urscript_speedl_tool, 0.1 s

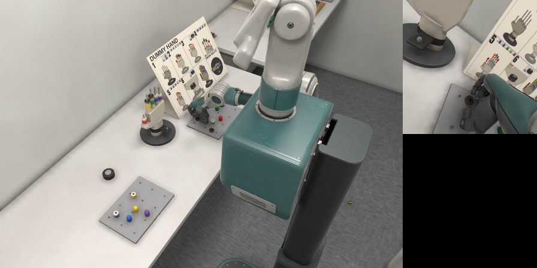R -13 1043 1105, 0 100 0, -74 0 67, 19, tips 17 23 106, 17 71 108, 6 43 74, -10 40 66, -21 39 59. Base. Camera 1809, 0 71 70, 100 0 0

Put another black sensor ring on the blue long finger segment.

speedl(in_tool([0.000, 0.000, 0.000, 0.00, 0.00, 0.00]), a=5)
rq_move(211)
set_thumb([0.001, 0.030, 0.000])
set_index([0.000, -0.036, 0.003])
set_middle([0.000, 0.000, 0.000])
set_ring([0.000, 0.000, 0.000])
set_little([0.000, 0.000, 0.000])
set_base([0.000, 0.000, 0.00])
